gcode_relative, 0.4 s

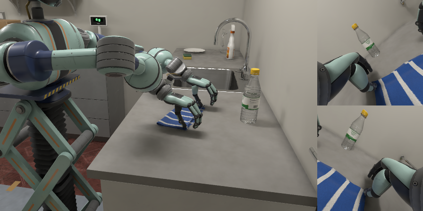R 584 32 938, 31 -9 -95, 91 -25 32, 36, tips 15 21 124, 21 72 125, 4 72 125, -13 73 121. L 637 252 940, 32 -6 -94, -91 24 -33, 36, tips 15 -21 125, 21 -72 125, 4 -72 125, -13 -73 121. Camera 631 -856 1367, -17 91 -37, 98 19 0

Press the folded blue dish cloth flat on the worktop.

T1 G91 G1 X-33.2 Y9.3 Z61.6 A1.9 B6.2 C0.2 S68.2
T1 M100 (thumb) 0.0 -11.3 0.0
T1 M100 (index) 0.1 14.1 0.1
T1 M100 (middle) 0.0 14.1 0.1
T1 M100 (ring) 0.0 14.0 0.1
T2 G91 G1 X-33.8 Y9.0 Z60.8 A1.7 B6.6 C-0.3 S68.6
T2 M100 (thumb) -0.1 12.5 -0.2
T2 M100 (index) 0.0 -14.0 0.1
T2 M100 (middle) 0.0 -14.0 -0.2
T2 M100 (ring) 0.0 -14.2 0.1
